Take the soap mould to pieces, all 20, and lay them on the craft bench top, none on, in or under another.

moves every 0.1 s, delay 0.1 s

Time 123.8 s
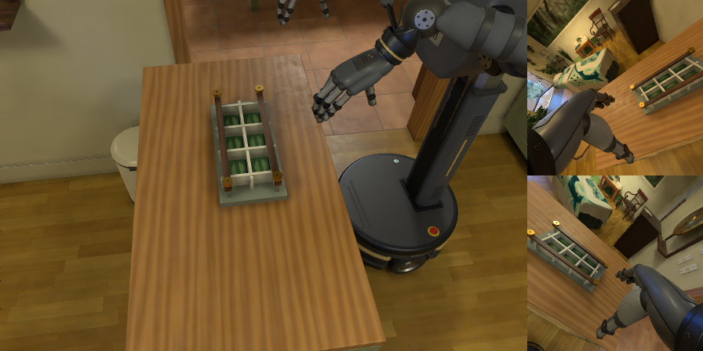C553 R531655499500600500402500479096t515488623i521606624m504606625r487607622l472604602e543627582 L545647407500600500598500521096t515512623i521394624m504394625r487393622l472396602e645606385

hold
B500500504
B500500514
B500500529
L501500498 B500500543
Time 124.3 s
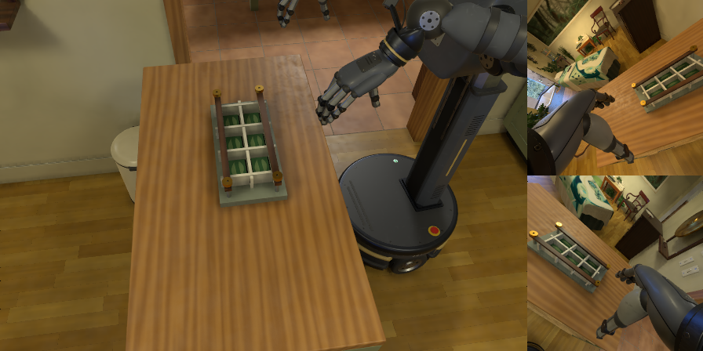C553 R531655496500600500403500476096t515488623i521606624m504606625r487607622l472604602e542627580 L548647405500600500597500524096t515512623i521394624m504394625r487393622l472396602e647606385

L502500497 B500500554
R502500497 B500500562
L502500500 B500500568
B500500571
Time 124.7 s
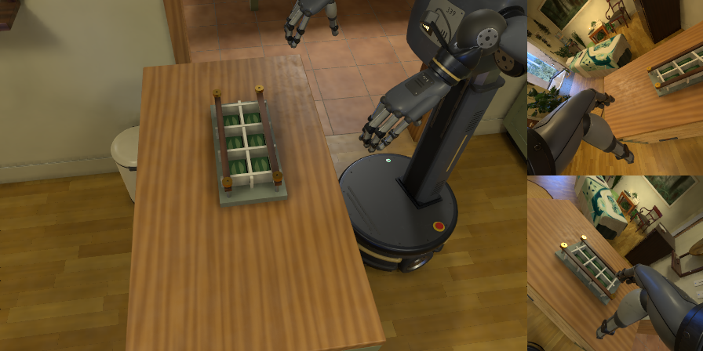C553 R537655475500600500408500460096t515488623i521606624m504606625r487607622l472604602e533627562 L569647388500600500592500540096t515512623i521394624m504394625r487393622l472396602e668607386

R500499501 B500500571
B500500569
B500500563
B500500554
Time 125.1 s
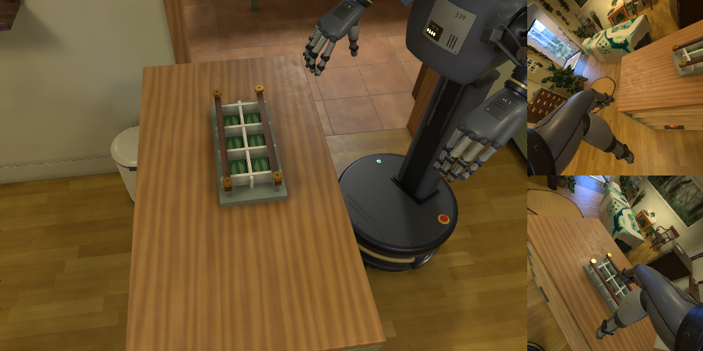C553 R548655451500600500419500441096t515488623i521606624m504606625r487607622l472604602e526627535 L599647373500600500581500559096t515512623i521394624m504394625r487393622l472396602e696607393

B500500543
B500500531
L498500501 B500500517
R498500502 B503500505
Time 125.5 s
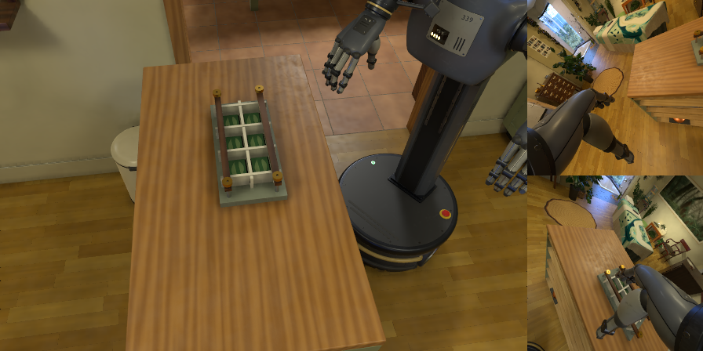C553 R557655439500600500427500432096t515488623i521606624m504606625r487607622l472604602e524626518 L617647368500600500573500568096t515512623i521394624m504394625r487393622l472396602e712607401

L497499501 B512500500
L497500500 B526500499
B540500500
B550500500
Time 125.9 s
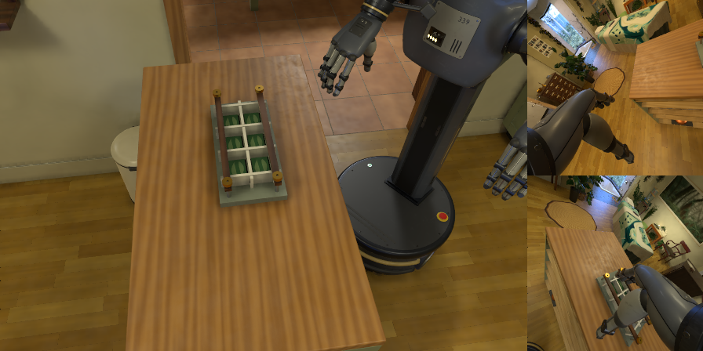C553 R551654435500600499427499431096t515488623i521606624m504606625r487607622l472604602e520627513 L612646364499600499573501569096t515512623i521394624m504394625r487393622l472396602e709606398

B555500500
B557500500
B555500500
B548500500
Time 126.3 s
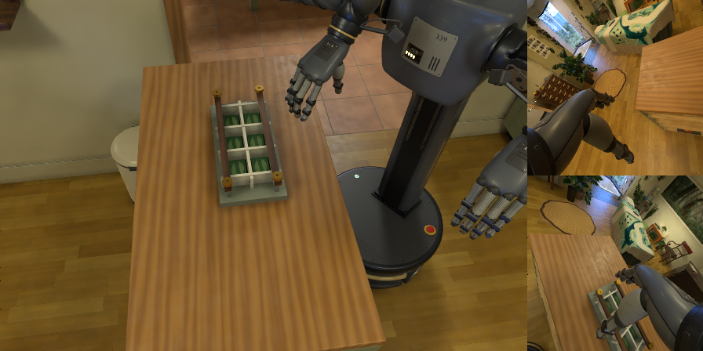C553 R532655417500600500427500431096t515488623i521606624m504606625r487607622l472604602e503627497 L593647346500600500573500569096t515512623i521394624m504394625r487393622l472396602e692606381

L501499501 B537500500
B524500500
hold
B501500494
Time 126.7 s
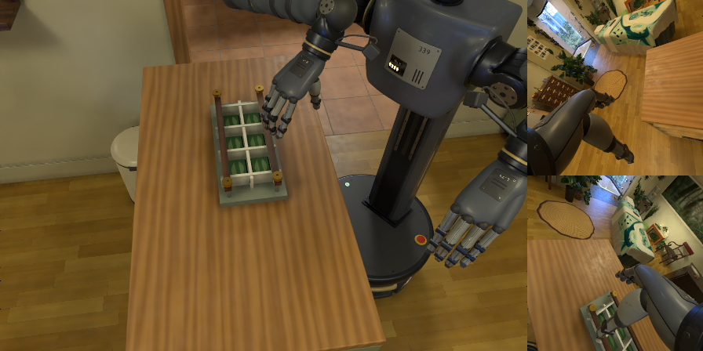C553 R521656406501600500427501431096t515488623i521606624m504606625r487607622l472604602e490627485 L581648335500600500573499569096t515512623i521394624m504394625r487393622l472396602e679606370

B499500482
B500500469
L495501499 B500500458
R495502500 B500500449
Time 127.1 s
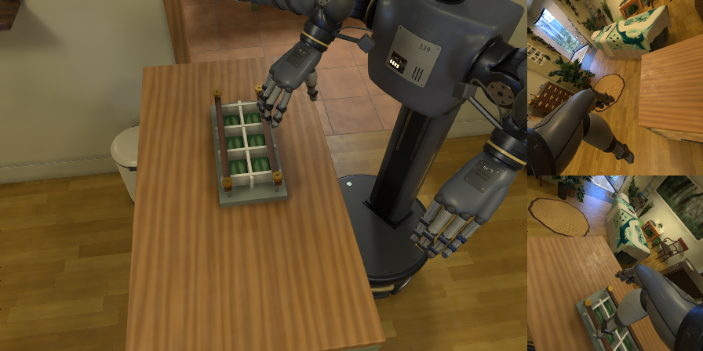C553 R518655414500600500423500436096t515488623i521606624m504606625r487607622l472604602e490627491 L573647339500600500577500564096t515512623i521394624m504394625r487393622l472396602e673606366

B500500440
L501498503 B500500433
B500500429
B500500426
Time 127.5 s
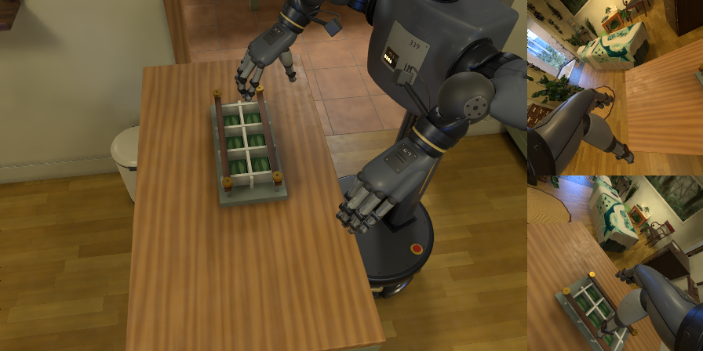C553 R506655434500600500412500452096t515488623i521606624m504606625r487607622l472604602e494627514 L546647350500600500588500548096t515512623i521394624m504394625r487393622l472396602e651606358

L499501500 B500500425
B500500427
B500500431
B500500436
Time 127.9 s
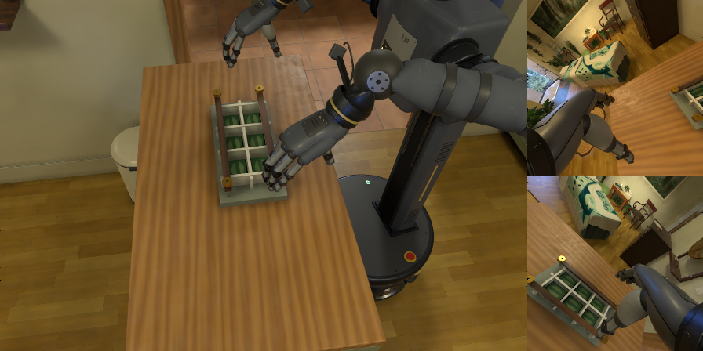C553 R498655457500600500404500471096t515488623i521606624m504606625r487607622l472604602e504627541 L520647367500600500596500529096t515512623i521394624m504394625r487393622l472396602e622606354

B500500443
B500500452
B500500463
L501500498 B500500475
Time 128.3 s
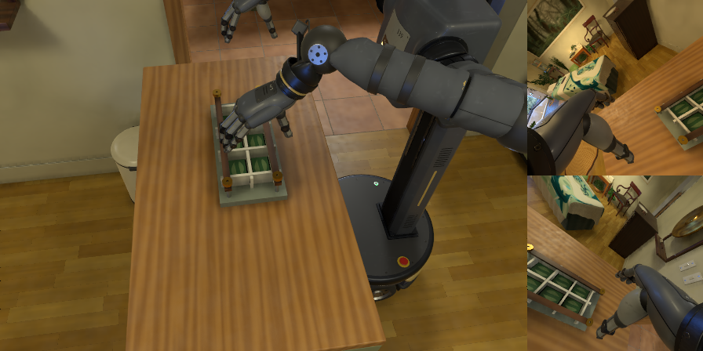C553 R495655481500600500401500490096t515488623i521606624m504606625r487607622l472604602e516627561 L500647388500600500599500510096t515512623i521394624m504394625r487393622l472396602e598606355

R501500498 B500500487
L502500498
L501500498
hold
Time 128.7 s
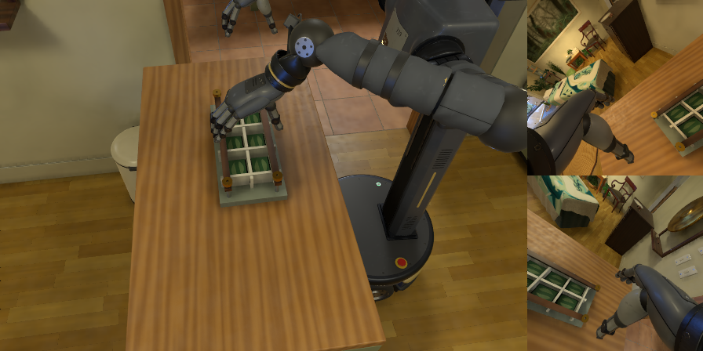C553 R496655485500600500400500493096t515488623i521606624m504606625r487607622l472604602e520627565 L497647392500600500600500507096t515512623i521394624m504394625r487393622l472396602e592606356

hold
hold
hold
R500505500e500505500 L500505500e500505500
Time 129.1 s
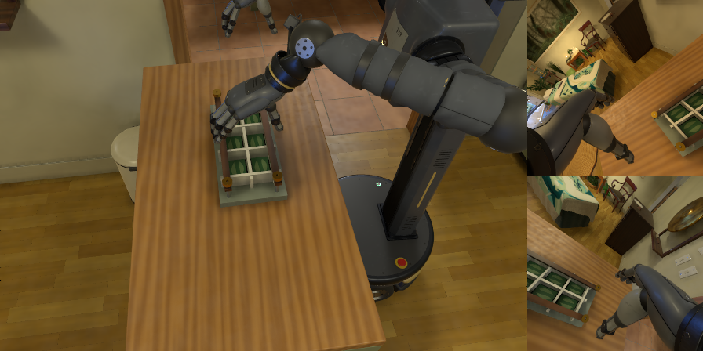C553 R496655485500600500400500493096t515488623i521606624m504606625r487607622l472604602e520627565 L497647391500600500600500507096t515512623i521394624m504394625r487393622l472396602e592606355

R500513500e500513500 L500513500e500513500
R500521500e500520500 L500521500e500520500
R500524500e500523500 L500524500e500522499
R500524500e499522500 L500524500e500522499
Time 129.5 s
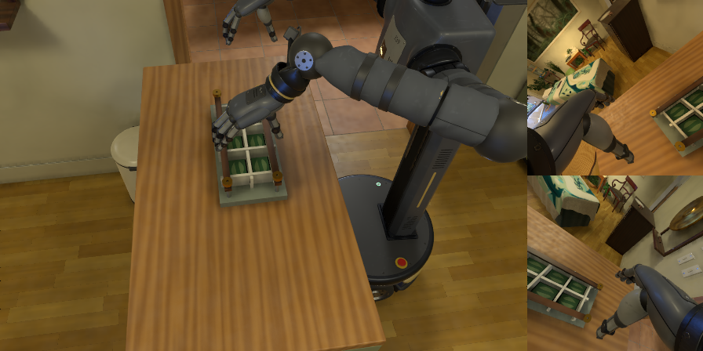C553 R496662484500600500400500493096t515488623i521606624m504606625r487607622l472604602e520632565 L497654391500600500600500507096t515512623i521394624m504394625r487393622l472396602e592611355

R500521500e500520500 L500521500e500520500
R500515500e501518500 L501515500e500518501
Re501510499 Le500511501
hold
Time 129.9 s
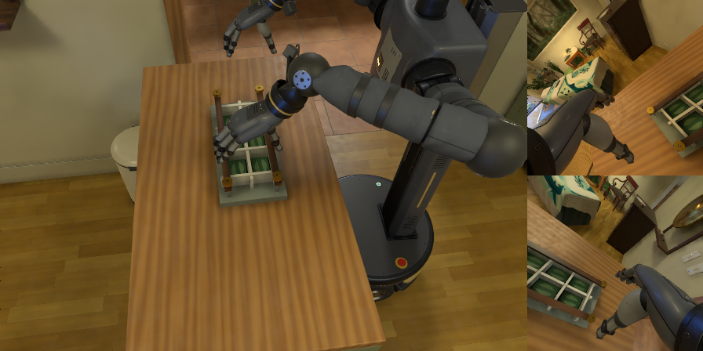C553 R496670484500600500400500493096t515488623i521606624m504606625r487607622l472604602e520641565 L497662391500600500600500507096t515512623i521394624m504394625r487393622l472396602e593621355

hold
hold
hold
R500501500
Lr500502500
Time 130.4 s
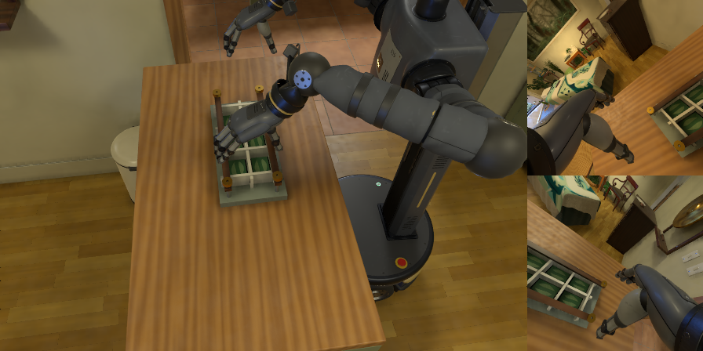C553 R496670484500600500400500493096t515488623i521606624m504606625r487607622l472604602e520642565 L497662391500600500600500507096t515512623i521394624m504394625r487393622l472396602e593621355

Li501500500m501500500r500520501l501508504
Li502500500r501551487l503537506
Li502500500m502500500r502562457l507561486
Lr502541448l506553460
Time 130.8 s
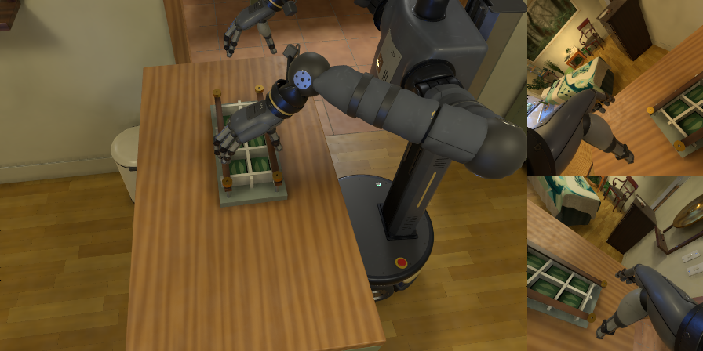C553 R496670484500600500400500493096t515488623i521606624m504606625r487607622l472604602e520642565 L497662391500600500600500507096t515512623i522395624m505394625r488418621l473409608e593621355

Lr502515463l504526456
Lr501501487l500504474
Ll500500492
Lr500499496l501500495
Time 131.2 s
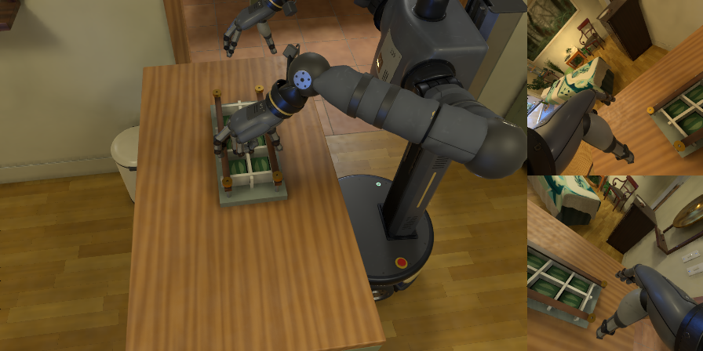C553 R496670484500600500400500493096t515488623i521606624m504606625r487607622l472604602e520642565 L497662391500600500600500507096t515512623i523394624m506394625r490460570l478462565e593621355

Rr500499500 Ll501499496
Ri501500500m501500500r500480501l501492504 Lr500500498l500499497
Ri502500500m502500500r501448487l503463506 Lr500500499
Ri502500500r502438457l507439486
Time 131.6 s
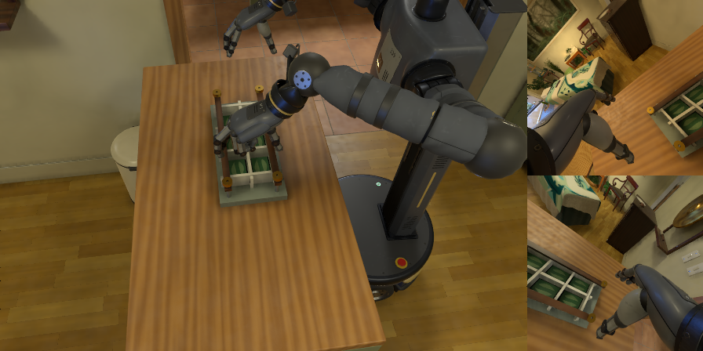C553 R496670484500600500400500493096t515488623i521606624m504606625r487601622l472603603e520642565 L497662391500600500600500507096t515512623i523394624m506394625r490460566l479461560e593621355

Rr502459447l506447460
Rl504474456
Rr501499488l500496474
Rr500500498l500500492
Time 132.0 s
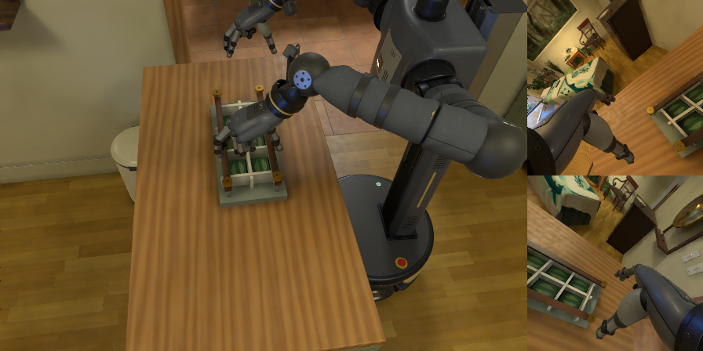C553 R496670484500600500400500493096t515488623i523606624m506606625r489540575l479539579e520642565 L497662391500600500600500507096t515512623i523394624m506394625r490460566l479461560e593621355

R501501501500502500500t500504501i500493501m500496500r500500497l501501495 L500501501500502500500t500496501i500507501m500504500
R502509502500512500500t500512501i500485501m500488500r500500496e503486497 L504508504500509500500t500488501i500515501m500512500
R503517503500523500500i501486501m500488500e507471491 L507514507500518500500i501514501m500512500
R504515502500534500500t500513500i501489500m500488500l500500499e510458478 L507514505500527500500t500487500i501511500m500512500
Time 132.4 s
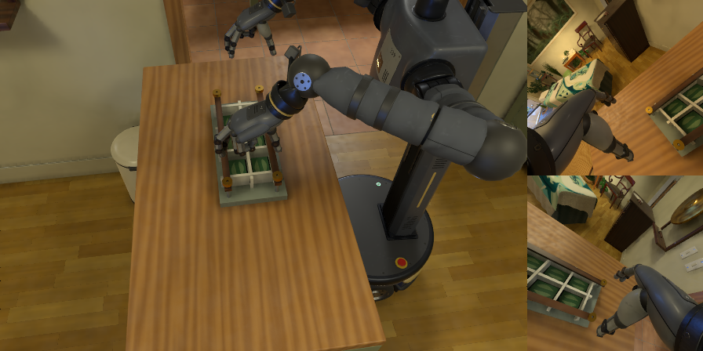C553 R496672485500600500400500501091t515493624i523597626m506601625r490540567l479539561e521639564 L497663392500600500600500501091t515507624i523403626m506399625r490460566l479461560e593623354

R503510501500542500500t500512500i500489500m500488500e515448465 L505511503500533500500t500488500i500511500m500512500
R501508501501545500500t500513500i500489500m500488500e519448458 L504511504501535500500t500487500i500511500m500512500
R500508502500546500500t500513500i500489500m500488500e514466457 L505512506501536500500t500487500i500511500m500512500
R500508503500546500500t500511500i500489500m500488500e509480460 L506512507500536500500t500489500i500511500m500512500
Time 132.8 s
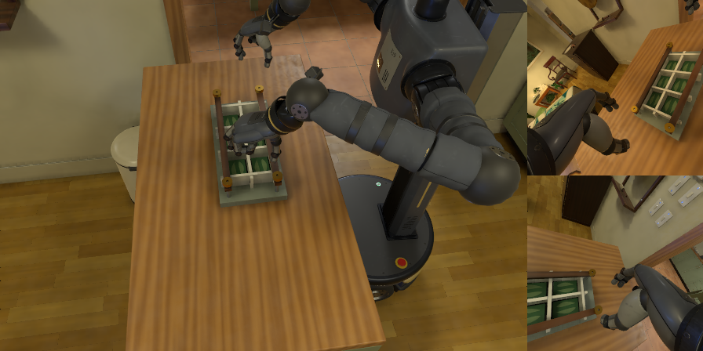C553 R497678486500600500418500557059t515509624i524582626m506585625r490540566l479539560e527619551 L500669394500600500589500455060t515491624i524418626m506415625r490460566l479461560e592633350

R500508504500546500500t500510500i500494500m500489500e503492465 L505512507500536500500t500490500i500506500m500511500
R501508503500545500500t500502500i500496500m500495500e497504472 L505512507500536500500t500498500i500504500m500505500
R502510503500545500500t500502500i500498500m500497500e493511478 L505512507500536500500t500498500i500502500m500503500
R501510503500545500500i500497500e492513484 L504512507500536500500i500503500
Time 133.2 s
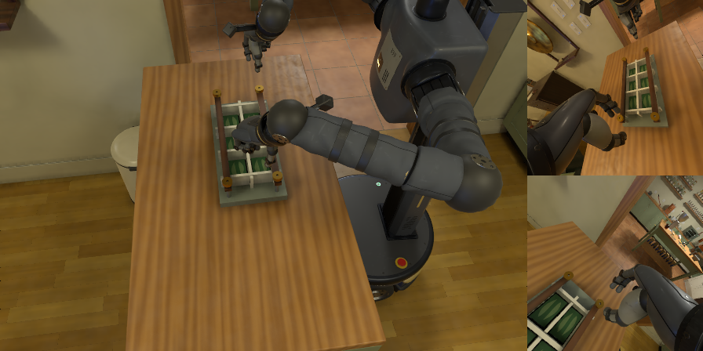C553 R498681487500600500476500597036t515521624i524572626m506572625r490540566l479539560e528615536 L503674397500600500552500415037t515479624i524428626m506428625r490460566l479461560e586636350

R501509502500545499500t500509499i499495499m500495499r500500498l500500498e492514489 L504512507500536500500t500491499i499505499m500505499r500500498l500500499
R502509502500545499500t500502500i500499500m500499500r500501500l501500500e492514494 L505512507500536500500t500498500i500501500m500501500r499500500l501500500
R502509502500545500500i500502500r500500501l500500501e492512500 L505512506500536500500i500498500m500499500r500500501
R501509503500545500500m501502500r500500501l500500501e492513508 L505512506500536500500r500500501l500500501
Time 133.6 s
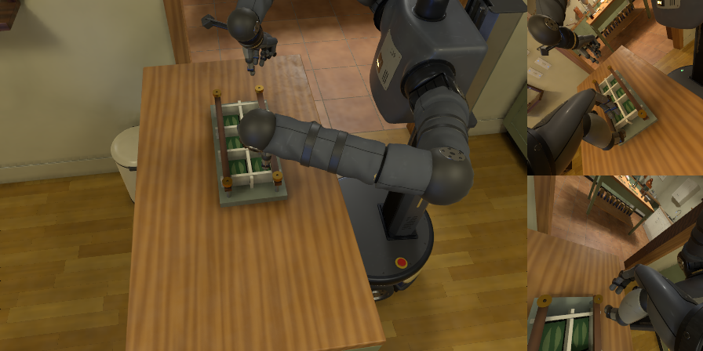C553 R498686488500600500544500590028t515525624i523568625m506569625r490540565l479539559e525620530 L505680400500600500499500400028t515475624i523432625m506431625r490460565l479461559e575635353

R500509503500546500500e491514515 L505512506500535500500
R500508503500545500500m500501500e494510520 L505512506500535500500
R501507503500545500500e497505525 L505512507500536500500
R502508503499546500500e497508534 L506512507500536500500e477495517
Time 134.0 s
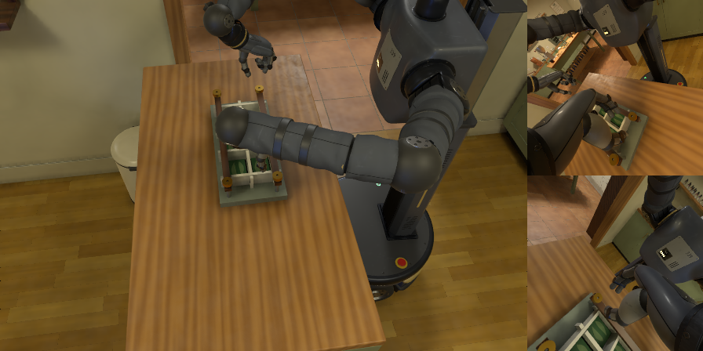C553 R499689489500600500592500540033t515523624i524571625m507571625r490540566l478539560e522626536 L507685403500600500447500415033t515477624i524429625m506429625r490460566l478461560e564635359

R502509503499546500500e500506539 L506511507500535500500e480491518
R502510503500545500500e505500539 L506511507500535500500
R502509503500545501500e510495539 L506512506499536500500e483493517
R502509503499545501500e514494541 L505513505500536500500e485491518
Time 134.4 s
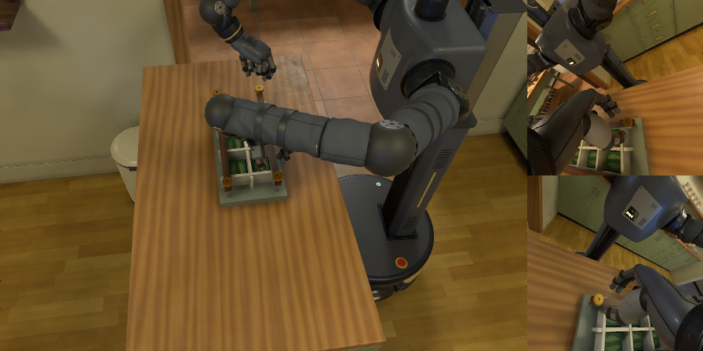C553 R499694490501600501596500471033t515523624i524571625m506571625r490540566l478539560e522627551 L509690406500600501410500456033t515477624i524429625m506429625r490460566l478461560e555633366

R502508503499545501500e515498543 L505513505500535500500
R502508503499545501500e518496540 L505513505500535500500
R501508502499544501500e519495535 L505513505500535500500
R502507501500539500500e517495527 L504511504500530500500
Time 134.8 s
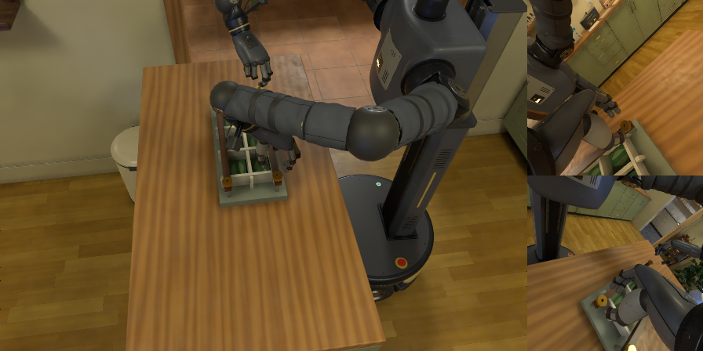C553 R500697491500600501561500421033t515523624i524571625m506571625r490540566l478539560e528625568 L511696408500600500400500502033t515477624i524429625m506429625r490460566l478461560e549631372

R502505501500531500500e514494518 L503508503500523500500
R501502500499517501500 L501505501500513500500
hold
L500500500500501500500
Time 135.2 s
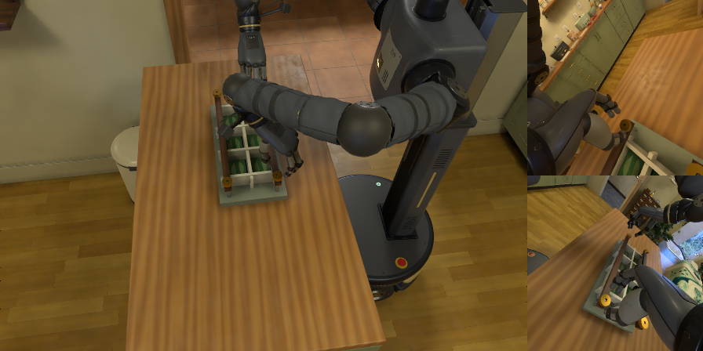C553 R500700491501600500511500401033t515523624i524571625m506571625r490540566l478539560e534623576 L513700409500600500410500544033t515477624i524429625m506429625r490460566l478461560e547631374

L500500500
hold
hold
hold
R501511500 L500510500
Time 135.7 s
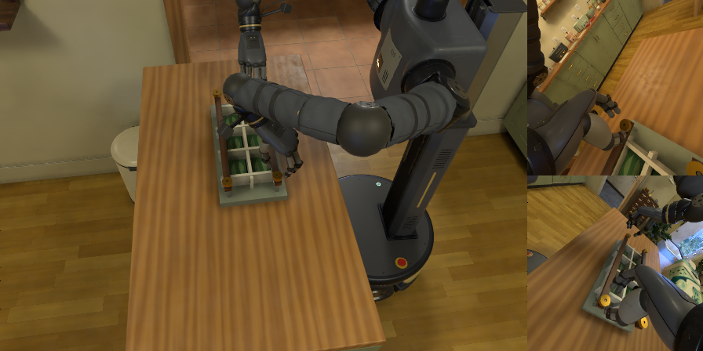C553 R500700491500600500511500401033t515523624i524571625m506571625r490540566l478539560e534623577 L513700409500600500410500544033t515477624i524429625m506429625r490460566l478461560e547631375

R502520500501501500500 L499519499
R501518500 L499517499
R500511500500500500500 L499510500500500501500
R501505500
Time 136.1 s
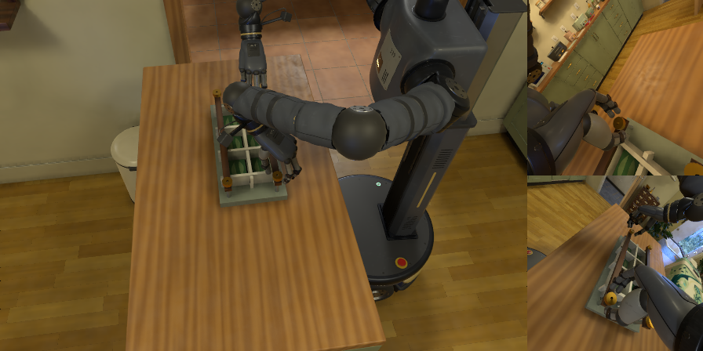C553 R500707491500600500510500401033t515523624i524571625m506571625r490540566l478539560e533625576 L512707409500600500410500544033t515477624i524429625m506429625r490460566l478461560e545633375

L501501500
L500500500
hold
hold
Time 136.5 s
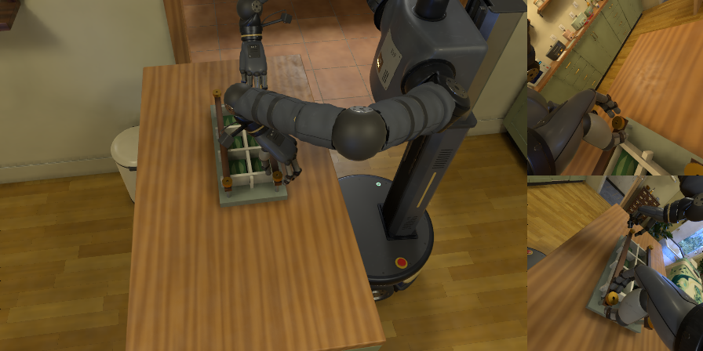C553 R501707491500600500511500401033t515523624i524571625m506571625r490540566l478539560e532625576 L512707409500600500410500544033t515477624i524429625m506429625r490460566l478461560e545634375

hold
R500499500500499500500t500505500i500495500m500495500 L501500501500499500500t500495500i500505500m500505500
R500499500500497500500 L500500501500497500500
R501500499500495500500t500505500i500495500m500495500 L499500500500495500500t500495500i500505500m500505500
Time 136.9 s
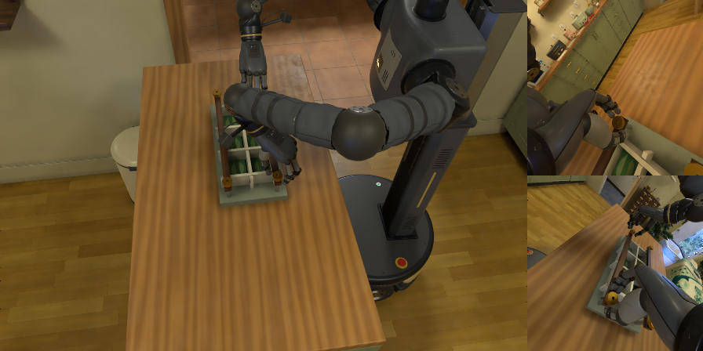C553 R501707491500600500512500401029t515525624i524569626m506568625r490540566l478539560e532626576 L512707409500600500410500543029t515475624i524431626m506431625r490460566l478461560e545634375

R501501499500493500500t500504500i500495500m500495500 L499500499500492500500t500496500i500505500m500505500
R500501500500486500500t500499500i500495500m500495500 L500499499500486500500t500496500i500506500m500505500
R500500500500478500500t500499500i500494500m500495500 L500499500500478500500t500496500i500501500m500500499
R500500500500465500500i500494500m501500500 L499500500500465500500t500495499i499503499m500503499l501500499
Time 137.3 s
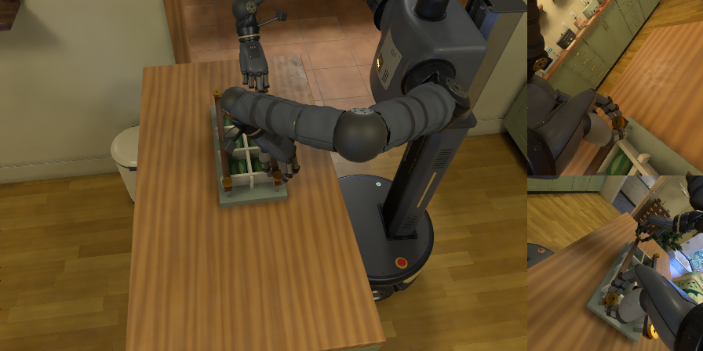C553 R501707491500600500529500404022t515526625i524563626m506563626r490540566l478539560e530629575 L512707409500600500404500527021t515472625i524436626m506435626r490460566l478461560e546634374

R499500500500452500500i500496500m500501500 L500500500500453500500t502487496i499507498m500507497r500500497l501500497
R499501501501447500500t500510498i499496498m500496498r500500499l500500499 L500500500500447500500t503480493i498512496m500511496
R500501501501446500500t501519495i498491496m499491496r500500497l501500497 L500500500501446500500t503479492i498512496m500511495r500500497l501500497
R500500501500446500500t502524492i498488495m499488495e484509456 L500500500501446500500t503479493i498513496m499512496r500500497l500500497
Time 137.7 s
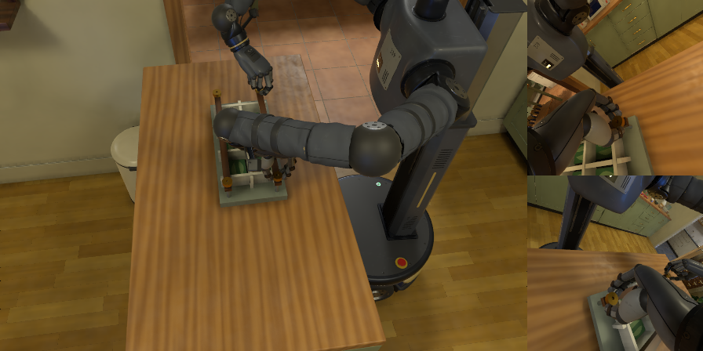C553 R501707491499600500585500448019t516528624i524561626m506562625r490540565l478539559e521638565 L512707409500600499410500456017t515469624i524436626m506436625r490460564l479461557e551636367

R500499501501446500500r500500497l501501497 L500500501500446500500r500500497
R500499501501446500500i498487496m500490496r500500497l501500497 L500500501500446501500r500500497l500500498
R499499500501445500500l500500498e496499463 L500500500500446501500t502478492m500510496r500500497l500499498
R500499500501445501500t501522493r500500497l500500498 L500500500500446500500
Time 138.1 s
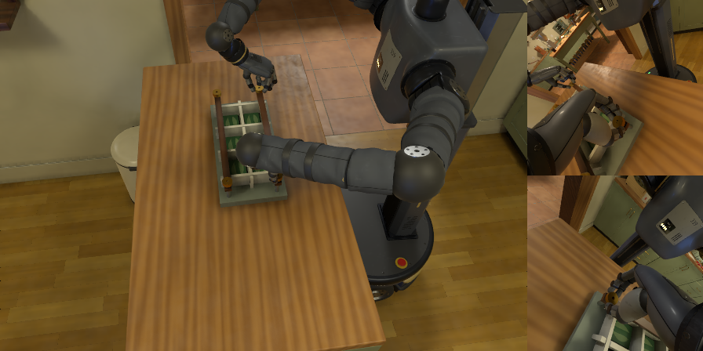C553 R501707491500600499596500528017t516529624i525561626m506561625r490540561l479540555e516641548 L512707409500600499473499404017t516469624i525437626m506438625r490460560l479461554e567638356

R500499500501447501500 L500501500500447500500r500499498l500499498
R500499500501452500500i497487495r500501497l500501498e503490485 L499501500500452501500
R500499500500457501500 L499500501500457501500
R500500500500462501500e506482493 L499500501501462500500r500499499l500499499e519483502
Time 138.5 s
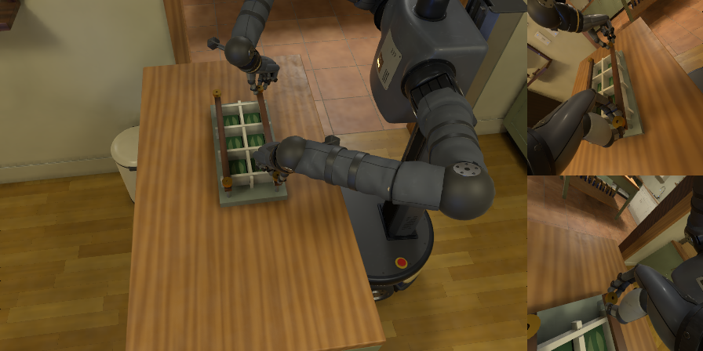C553 R501707492501600500550500587017t516529624i524561626m506560625r490540558l479540553e516639538 L512707409500600499547499412017t516470624i525437625m506438625r490459558l478459552e585640348

R500500500500470501500t500522493r500501498l500501498e508479494 L499500501500470500500
R500500499500476501500 L499500500499476500500e503464514
R500500499500477500500 L498500500499478500500m500508497r499499499
R500500499500478500500r499502499 L498500500499478500500
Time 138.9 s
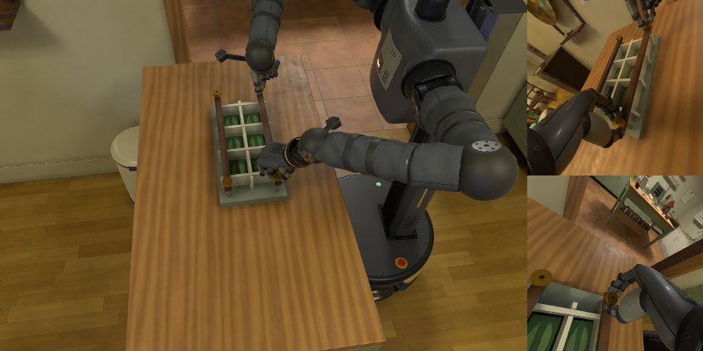C553 R501707492500600500507500600017t516529624i524562626m506561625r490541556l478541551e519632536 L512707409500600500580500441017t515471624i524439625m506439625r490458557l478458551e591630351

R500500499499478500500 L499500500500478500500e493467522
R500500499499477501500 L500501500500477500500e497494504
R500500499500476501500 L499501499499476500500e497515491
R500500499500476500500 L499500499499476500500e494523488
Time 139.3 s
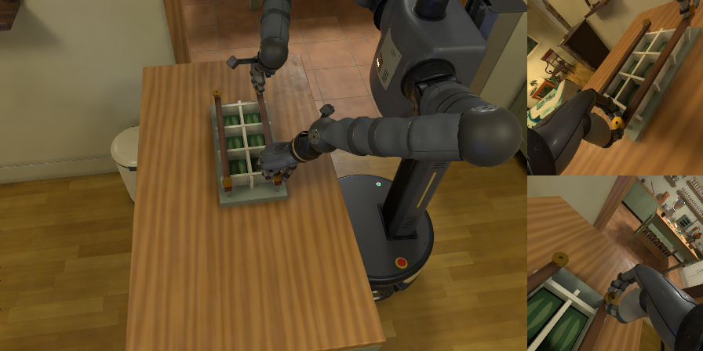C553 R501707492500600500473500596017t516529624i524561626m506561625r490543556l478542551e520630538 L513707409500600501596500471017t513470624i524439625m507438625r490458556l478458551e590618358

R500500499499475500500 L498500499499475500500t506476492i498509497m499509496r500499499e490522490
R500500499499466500500 L498501499499466500500e477518496
R501500499499455500500 L499500499499454500500e462504509
R501500499499448500500e507498540 L498500499499448499500
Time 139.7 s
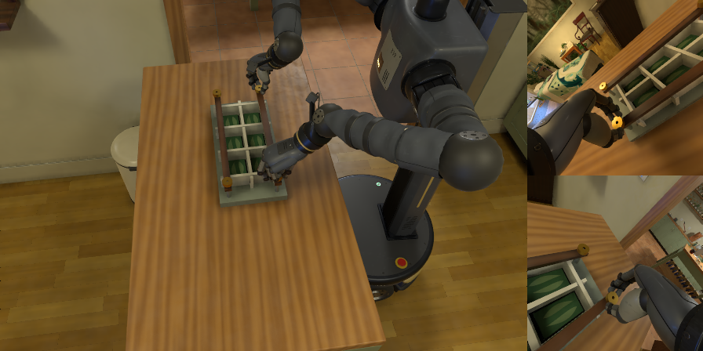C553 R500707491500600501439500579017t515530624i524562626m506561625r490543556l478542551e521628544 L512707409500600501600500509017t514470624i524439625m506438625r490457556l478458551e585627354

R501500499499446500500 L498501500499446499500
R501500500499445500500 L498500500499445500500e447488537
R502500499499445500500 L498500500499445500500e452506528
R502501499499447500500 L498500499499447499500t506476491i498511496e460510524
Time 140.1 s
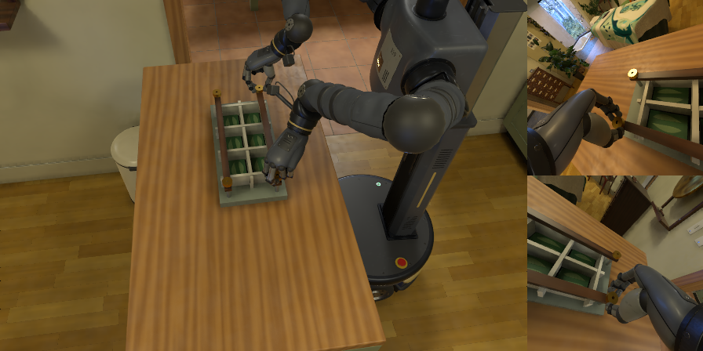C553 R500707491500600501400500500017t515530624i524561626m506561625r490543556l478542551e525628563 L512707409499600501554499584017t514470624i524438625m506438625r490457556l478458551e564620367

R502501499499450499500 L499500500499450499500
R501500499499461500500 L499500500499461499500
R501500499498480500500 L499500500499481499500
hold
